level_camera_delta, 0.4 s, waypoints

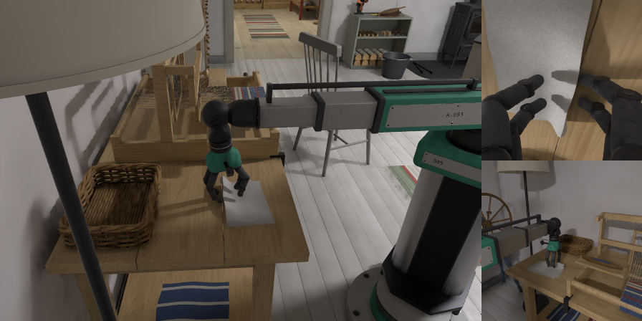R -33 614 802, 10 99 2, -95 11 -30, 44, tips 18 -30 146, 18 30 147, -18 30 146, -18 -30 147. Camera 1358, 0 54 84, 100 -1 0

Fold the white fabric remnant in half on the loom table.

R488500526500514500499t500499500i500500500m500500501r500500500
